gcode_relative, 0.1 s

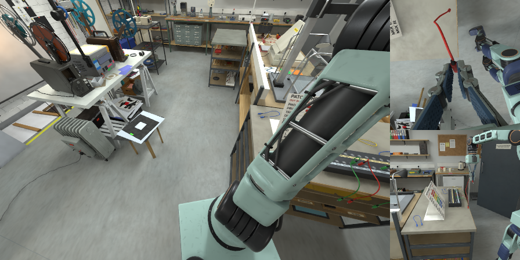R 210 -440 1251, 3 16 -99, -99 17 -1, 10. Base. Camera -4 123 1589, 64 -10 -76, -16 -99 0

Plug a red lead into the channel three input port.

G91 G1 X-23.3 Y-13.4 Z-3.1 A-4.3 B0.4 C2.1 S0.0
